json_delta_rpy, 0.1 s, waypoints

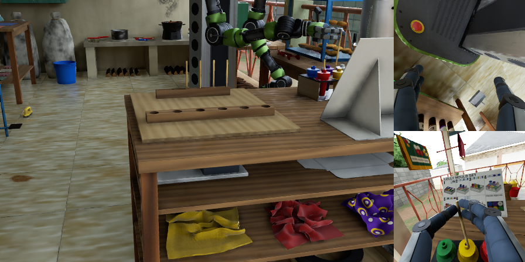R 746 -102 1033, 98 -18 -4, -18 -98 -7, 3, tips 0 -12 145, 12 7 146, -12 10 147. L 37 206 525, -38 -14 -91, -86 -31 41, 126, tips 0 75 145, 12 -74 147, -12 -74 146. Base. Camera 1647 -1392 1179, -76 55 -33, 59 81 1

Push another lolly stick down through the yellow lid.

{"right": {"position": {"x": 12.1, "y": -3.8, "z": -12.0}, "rotation": {"roll": 2.5, "pitch": -0.3, "yaw": 0.0}, "grip": 0.00, "thumb": {"thumb_x": 0.0, "thumb_y": 2.8, "thumb_z": -0.7}, "index": {"index_x": 0.0, "index_y": -2.9, "index_z": -1.1}, "middle": {"middle_x": 0.0, "middle_y": -2.2, "middle_z": -1.1}}, "left": {"position": {"x": -0.3, "y": 0.0, "z": -0.1}, "thumb": {"thumb_x": 0.0, "thumb_y": 0.1, "thumb_z": 0.0}, "index": {"index_x": 0.0, "index_y": 0.1, "index_z": 0.1}, "middle": {"middle_x": 0.0, "middle_y": -0.1, "middle_z": -0.1}}, "base": {"forward": 0.1, "left": -0.2, "turn_left": 0.0}}
